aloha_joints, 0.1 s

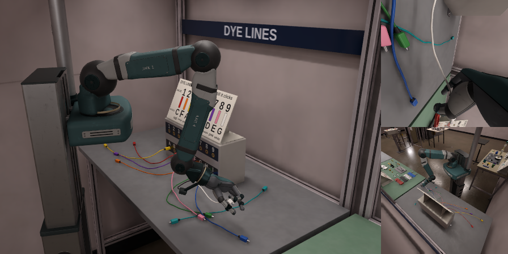R joints 20 72 126 -77 -70, 470 -181 89, 35 -73 -58, 87 48 -8, 14, tips 15 26 124, 15 67 125, 6 45 75. Torso joints 878. Base. Camera 118 -1139 737, 19 92 -34, 98 -21 -1
[0.356, 1.255, 2.200, -1.342, -1.230, 0.15, 0.015, 0.026, 0.124, 0.015, 0.067, 0.125, 0.006, 0.045, 0.075, 0.878, 0.000, 0.000, 0.000]

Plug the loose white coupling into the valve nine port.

[0.430, 1.328, 2.109, -1.332, -1.178, 0.15, 0.016, 0.027, 0.124, 0.015, 0.067, 0.125, 0.006, 0.045, 0.075, 0.878, 0.000, 0.000, 0.000]
